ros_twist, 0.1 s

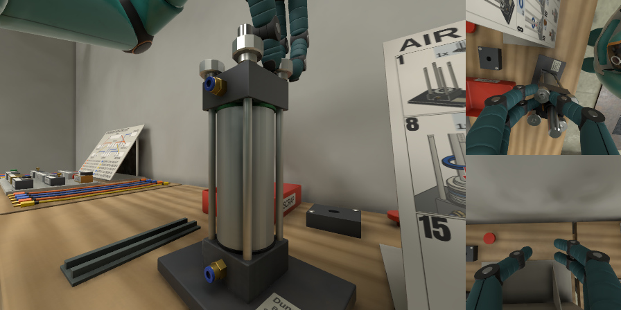R 574 -277 265, 34 0 -94, 1 -100 1, 33, tips 0 -26 145, 12 24 146, -12 24 146. L 335 114 219, 0 0 -100, -100 -3 0, 13, tips 0 16 145, 12 -16 146, -12 -12 146. Base. Head 34 0. Camera 169 52 128, 82 57 0, 57 -82 0

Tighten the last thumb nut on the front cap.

right_twist: {linear: {x: 0.000, y: 0.000, z: 0.000}, angular: {x: 0.00, y: 0.00, z: 0.00}}
right_gripper: {position: 0.033}
right_thumb: {thumb_x: 0.000, thumb_y: 0.000, thumb_z: 0.000}
right_index: {index_x: 0.000, index_y: 0.000, index_z: 0.000}
right_middle: {middle_x: 0.000, middle_y: 0.000, middle_z: 0.000}
left_twist: {linear: {x: 0.002, y: 0.001, z: 0.004}, angular: {x: 0.01, y: -0.01, z: -0.35}}
left_gripper: {position: 0.000}
left_thumb: {thumb_x: 0.000, thumb_y: 0.000, thumb_z: 0.000}
left_index: {index_x: 0.000, index_y: 0.010, index_z: -0.004}
left_middle: {middle_x: 0.000, middle_y: 0.000, middle_z: 0.000}
cmd_vel: {linear: {x: 0.000, y: 0.000}, angular: {z: 0.00}}
head: {pan: 0.00, tilt: 0.00}
